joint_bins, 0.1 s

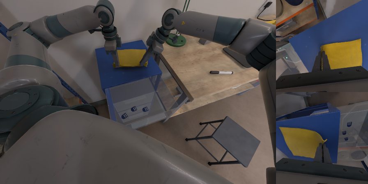R joints 94 1 -94 82 -67 65 -43, 540 214 260, -21 41 -89, -88 -47 0, 4. L joints 77 66 -68 127 92 -102 -2, 467 350 256, 0 0 -100, 89 46 0, 4. Torso joints 631. Camera 116 33 676, 46 23 -86, 44 -90 0

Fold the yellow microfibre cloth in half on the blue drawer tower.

131 129 129 130 124 124 128 0 132 127 130 122 131 124 123 0 128
